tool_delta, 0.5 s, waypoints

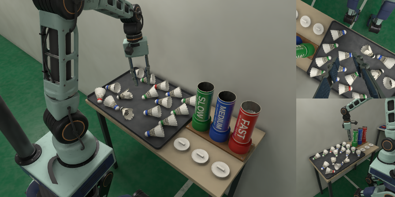R -64 596 807, 8 98 -16, -100 8 -3, 40. Camera 845, -4 66 75, 100 6 0

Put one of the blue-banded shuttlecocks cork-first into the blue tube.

R443603533507501435500
